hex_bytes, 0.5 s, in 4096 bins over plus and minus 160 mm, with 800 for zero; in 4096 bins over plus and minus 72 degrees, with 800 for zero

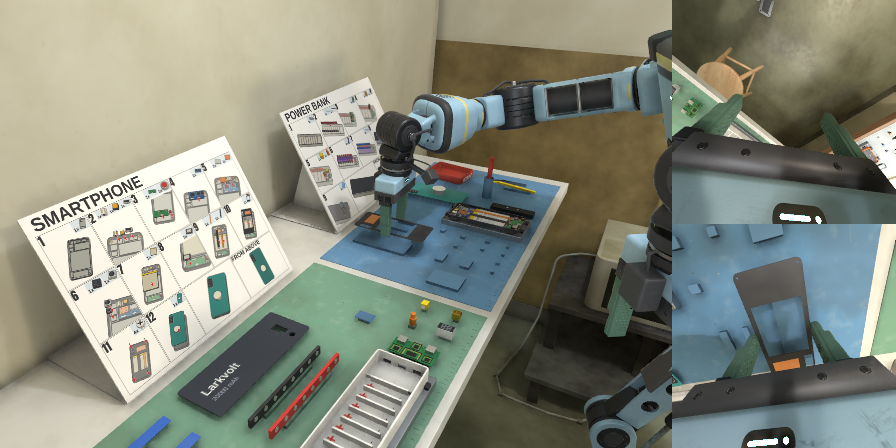R 125 543 1043, 0 100 0, -49 0 -87, 72. L 317 377 416, 0 100 0, 8 0 -100, 110. Base. Camera 1418, 0 46 89, 100 0 0

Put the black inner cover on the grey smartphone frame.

A385227F080780480E61D800800800800800800000800800800
